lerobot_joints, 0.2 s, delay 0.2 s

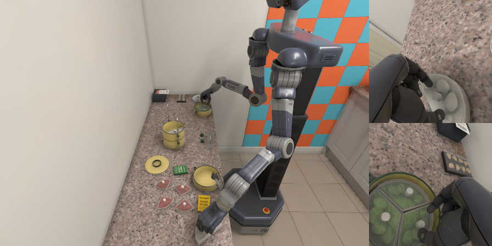R joints 76 -13 -34 104 2 -57 -15, 373 -378 70, 0 0 -100, 87 -50 0, 16, tips 15 25 124, 15 68 125, 6 44 75, -10 40 66, -21 39 60. L joints 81 31 -44 61 32 -49 -17, 418 601 51, 0 0 -100, -86 -51 0, 24, tips 15 -19 124, 15 -75 125, 6 -43 72, -10 -41 63, -22 -40 57. Torso joints 710. Base. Camera 474 1012 872, 4 -81 -58, -100 -3 -3
{"right_j1.pos": 75.9, "right_j2.pos": -13.1, "right_j3.pos": -34.4, "right_j4.pos": 104.0, "right_j5.pos": 1.8, "right_j6.pos": -57.3, "right_j7.pos": -15.4, "right_grip.pos": 16, "right_thumb_x.pos": 14.8, "right_thumb_y.pos": 25.3, "right_thumb_z.pos": 124.2, "right_index_x.pos": 15.2, "right_index_y.pos": 68.1, "right_index_z.pos": 125.1, "right_middle_x.pos": 6.4, "right_middle_y.pos": 43.9, "right_middle_z.pos": 74.6, "right_ring_x.pos": -10.0, "right_ring_y.pos": 39.9, "right_ring_z.pos": 65.8, "right_little_x.pos": -21.3, "right_little_y.pos": 39.0, "right_little_z.pos": 59.8, "left_j1.pos": 81.2, "left_j2.pos": 31.3, "left_j3.pos": -44.0, "left_j4.pos": 61.0, "left_j5.pos": 31.8, "left_j6.pos": -49.0, "left_j7.pos": -17.3, "left_grip.pos": 25, "left_thumb_x.pos": 14.5, "left_thumb_y.pos": -19.2, "left_thumb_z.pos": 124.2, "left_index_x.pos": 14.7, "left_index_y.pos": -74.6, "left_index_z.pos": 125.1, "left_middle_x.pos": 6.1, "left_middle_y.pos": -42.8, "left_middle_z.pos": 71.9, "left_ring_x.pos": -10.0, "left_ring_y.pos": -41.2, "left_ring_z.pos": 62.8, "left_little_x.pos": -21.8, "left_little_y.pos": -40.0, "left_little_z.pos": 56.9, "t1.pos": 709.6, "forward.pos": 0.0, "left.pos": 0.0, "turn_left.pos": 0.0}

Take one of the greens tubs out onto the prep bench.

{"right_j1.pos": 76.0, "right_j2.pos": -13.2, "right_j3.pos": -34.3, "right_j4.pos": 104.1, "right_j5.pos": 1.9, "right_j6.pos": -57.3, "right_j7.pos": -15.5, "right_grip.pos": 17, "right_thumb_x.pos": 14.8, "right_thumb_y.pos": 25.8, "right_thumb_z.pos": 124.1, "right_index_x.pos": 15.1, "right_index_y.pos": 68.3, "right_index_z.pos": 125.1, "right_middle_x.pos": 6.4, "right_middle_y.pos": 43.9, "right_middle_z.pos": 74.0, "right_ring_x.pos": -10.0, "right_ring_y.pos": 39.9, "right_ring_z.pos": 65.7, "right_little_x.pos": -20.8, "right_little_y.pos": 39.4, "right_little_z.pos": 58.9, "left_j1.pos": 82.4, "left_j2.pos": 31.7, "left_j3.pos": -43.3, "left_j4.pos": 67.4, "left_j5.pos": 30.3, "left_j6.pos": -55.6, "left_j7.pos": -15.3, "left_grip.pos": 0, "left_thumb_x.pos": 16.2, "left_thumb_y.pos": -38.2, "left_thumb_z.pos": 120.4, "left_index_x.pos": 17.0, "left_index_y.pos": -59.9, "left_index_z.pos": 122.9, "left_middle_x.pos": 6.0, "left_middle_y.pos": -43.1, "left_middle_z.pos": 69.8, "left_ring_x.pos": -9.9, "left_ring_y.pos": -40.2, "left_ring_z.pos": 62.3, "left_little_x.pos": -20.7, "left_little_y.pos": -39.8, "left_little_z.pos": 55.7, "t1.pos": 709.5, "forward.pos": 0.1, "left.pos": 0.0, "turn_left.pos": 0.0}
